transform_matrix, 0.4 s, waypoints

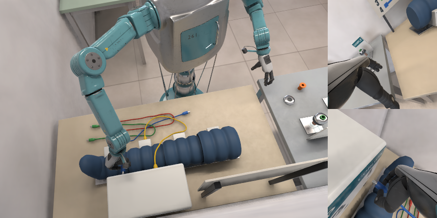R 444 -580 998, 30 26 -92, -29 -89 -34, 4, tips 18 33 106, 18 60 108, 6 45 63. L 340 271 932, 0 0 -100, -100 0 0, 96, tips 15 12 123, 21 -106 124, 4 -106 125. Base. Camera 713 -454 1928, -42 15 -90, 48 88 -7
right matrix: 0.908 -0.292 0.301 0.444 -0.372 -0.892 0.255 -0.580 0.194 -0.344 -0.919 0.998; gripper: 0.004; thumb: 0.018 0.033 0.106; index: 0.018 0.060 0.108; middle: 0.006 0.045 0.063
left matrix: 0.000 -1.000 0.000 0.340 -1.000 0.000 0.000 0.271 0.000 0.000 -1.000 0.932; gripper: 0.096; thumb: 0.015 0.012 0.123; index: 0.021 -0.106 0.124; middle: 0.004 -0.106 0.125
base: 0.000 0.000 0.000

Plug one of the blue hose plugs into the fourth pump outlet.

right matrix: 0.907 -0.293 0.302 0.447 -0.373 -0.892 0.255 -0.581 0.195 -0.344 -0.919 0.998; gripper: 0.000; thumb: 0.019 0.041 0.102; index: 0.020 0.050 0.103
